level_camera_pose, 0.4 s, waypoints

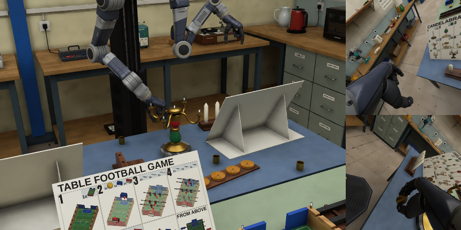R -94 728 1685, 0 100 -1, 93 0 38, 20, tips 15 28 124, 24 64 126, 6 63 125, -10 41 58, -21 40 53. L 311 444 2027, 0 100 0, -96 0 29, 43, tips 15 -7 124, 15 -87 126, 6 -44 74, -10 -40 66, -21 -39 60. Base. Camera 811, -1 39 92, 100 3 0
R477682671500600499593500538020t500500500i500500500m500500500r500500500l500500500 L578611757500600500404500529043t500500500i500500500m500500500r500500500l500500500 B500500500

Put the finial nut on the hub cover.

R476670671500600500593500538005t502520494i498489497m500491496r499501498l500501499
